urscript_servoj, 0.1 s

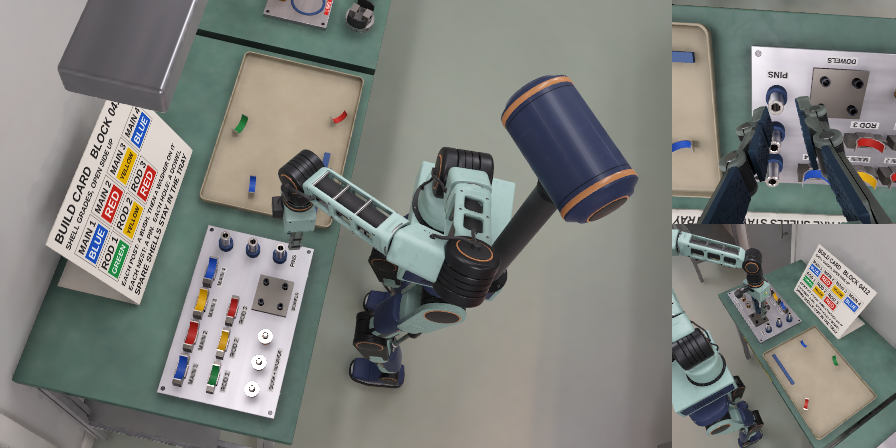R joints -96 56 -96 130 -120 -73 129, 341 147 181, 1 1 -100, -33 94 0, 26. Torso joints 430. Base. Camera 256 789 1641, 0 -43 -90, -97 -21 10
servoj([-1.6674, 0.9780, -1.6700, 2.2726, -2.0893, -1.2660, 2.2522])
rq_move(207)
set_torso([0.430])
set_base([0.000, 0.000, 0.0000])

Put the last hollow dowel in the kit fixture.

servoj([-1.5814, 0.9331, -1.7100, 2.3000, -2.1479, -1.2500, 2.1394])
